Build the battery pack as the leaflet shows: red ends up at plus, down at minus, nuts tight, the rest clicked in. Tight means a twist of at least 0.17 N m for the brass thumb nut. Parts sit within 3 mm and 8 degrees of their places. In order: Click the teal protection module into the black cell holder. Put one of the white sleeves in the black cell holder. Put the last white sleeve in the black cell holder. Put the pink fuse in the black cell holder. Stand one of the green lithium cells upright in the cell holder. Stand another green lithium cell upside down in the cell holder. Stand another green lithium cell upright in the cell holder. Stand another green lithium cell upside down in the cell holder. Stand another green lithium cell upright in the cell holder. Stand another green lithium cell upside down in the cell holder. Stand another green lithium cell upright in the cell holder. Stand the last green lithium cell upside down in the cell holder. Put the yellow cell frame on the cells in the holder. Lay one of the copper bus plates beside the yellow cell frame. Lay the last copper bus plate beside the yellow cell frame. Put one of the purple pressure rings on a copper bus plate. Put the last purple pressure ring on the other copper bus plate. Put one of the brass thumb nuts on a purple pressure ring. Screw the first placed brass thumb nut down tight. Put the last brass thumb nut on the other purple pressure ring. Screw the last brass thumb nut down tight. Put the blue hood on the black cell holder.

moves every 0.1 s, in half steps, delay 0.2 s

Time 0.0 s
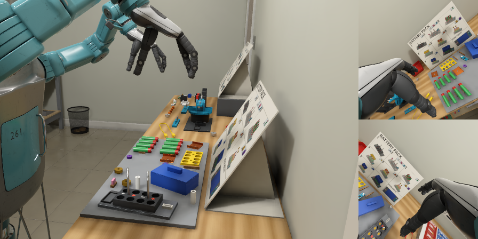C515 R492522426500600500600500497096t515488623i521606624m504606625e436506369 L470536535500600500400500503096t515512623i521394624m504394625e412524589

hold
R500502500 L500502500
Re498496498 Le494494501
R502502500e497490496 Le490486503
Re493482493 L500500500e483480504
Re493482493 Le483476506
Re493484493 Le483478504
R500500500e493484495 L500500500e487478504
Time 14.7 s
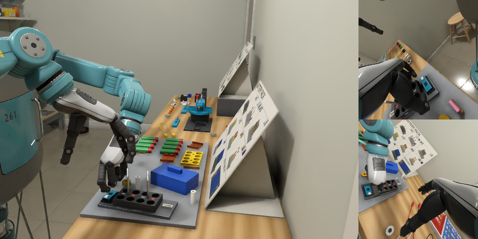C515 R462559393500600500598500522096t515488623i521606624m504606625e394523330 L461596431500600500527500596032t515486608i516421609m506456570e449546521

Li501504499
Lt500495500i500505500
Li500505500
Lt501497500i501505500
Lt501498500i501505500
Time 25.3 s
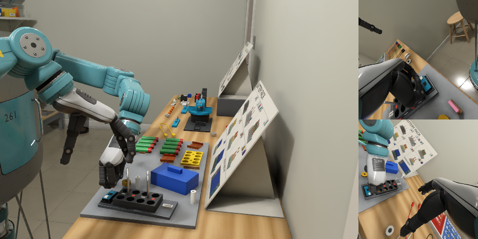C515 R462559393500600500598500522096t515488623i521606624m504606625e394523330 L461597432500600501527499596000t517462605i520449607m507455564e449546521

Lt503482487i503516487m500500499
Lt502486491i502512491m500500497
Lt502491494i502507495
Lt501496497i501503498m500500497
Lt501500499i501499500m500500497
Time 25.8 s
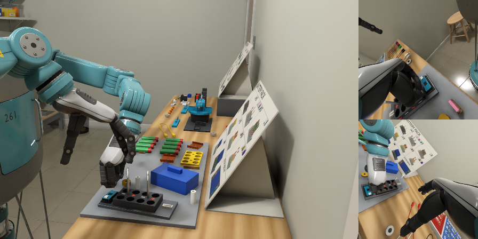C515 R462559393500600500598500522096t515488623i521606624m504606625e394523330 L461596432500600501527499596000t517460605i520450606m507456565e449546521

Lt500502500i500498501m500499498
Li500498501m500499502
L496508498m500500504
L491520493t501492496i501507496m500501505
L489528491t503484491i503514490m500500502
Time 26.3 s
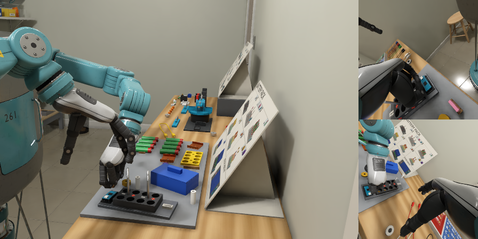C515 R462559393500600500598500522096t515488623i521606624m504606625e394523330 L461597432500600501527499596000t517462605i520448607m507455562e449546521

L491528493t503482489i503516488m500500499
L494524497t503488492i502511492m500500497
L496516498t502492495i502507495m500500497
L500516502t502496498i502503498m500500497
L501516506t501501500i501499500m500499497
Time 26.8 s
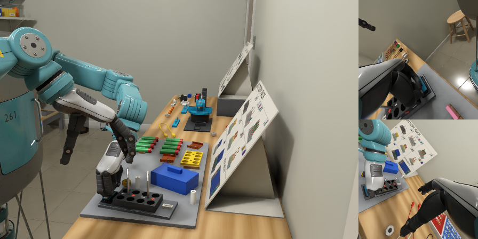C515 R462559393500600500598500522096t515488623i521606624m504606625e394523330 L459602430500600501527499596000t516459604i520450606m507456565e448549520

L501516508t501503501i500497501m500499499
L499516510m500500502e499498504
Lm500501504
Lt501496499i501502500m500501505
Lt502488494i502510495
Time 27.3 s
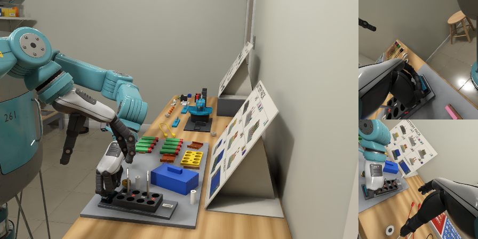C515 R462559393500600500598500522096t515488623i521606624m504606625e394523330 L459602430500600500527500596000t517462604i520449605m507455562e448549520

Lt503482488i503515489m500500501
Lt502486491i503512492m500500497
Lt502490494i503508495
Lt501494497i502505498m500500497
Lt500498499i501501500m500500497
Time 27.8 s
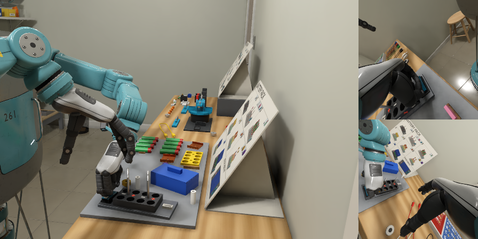C515 R462559393500600500598500522096t515488623i521606624m504606625e394523330 L459602430500600500527500596000t518460604i520450605m507456566e448549521

Lt500502501i500497502
Lt500503501m500499500
Lm500499503
Lt500499500i499499502m500500505
L508506501t501491496i500506498
